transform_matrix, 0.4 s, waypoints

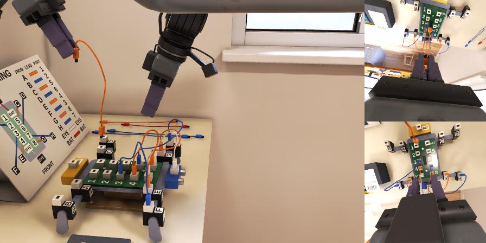R 322 144 235, 4 37 -93, 99 -13 -1, 31. L 322 307 362, -7 -49 -87, 99 -13 0, 13. Base. Camera -409 92 504, 92 -2 -38, -2 -100 0
right matrix: 0.127 0.991 0.045 0.322 0.919 -0.135 0.372 0.144 0.374 -0.006 -0.927 0.235; gripper: 0.031
left matrix: 0.114 0.991 -0.066 0.322 0.860 -0.132 -0.492 0.307 -0.497 -0.001 -0.868 0.362; gripper: 0.013
base: 0.000 0.000 0.000

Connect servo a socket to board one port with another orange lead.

right matrix: 0.232 0.968 0.098 0.311 0.866 -0.251 0.433 0.194 0.443 -0.015 -0.896 0.201
left matrix: 0.114 0.991 -0.066 0.322 0.860 -0.132 -0.493 0.307 -0.498 -0.001 -0.867 0.361; gripper: 0.000
